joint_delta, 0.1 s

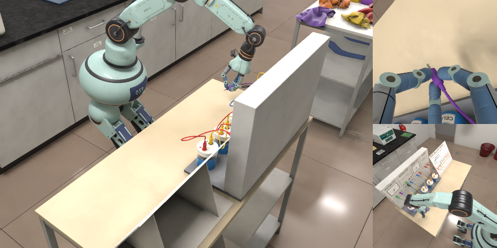R joints -7 36 76 -9 76 -7, 497 26 90, -29 -17 -94, 90 28 -32, 11, tips 0 -13 145, 12 6 145, -12 7 145. Torso joints 205. Base. Camera 994 -1332 984, -36 70 -61, 88 48 2

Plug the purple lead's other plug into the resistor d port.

R487457521469505482489t500501500i493499497m505499498
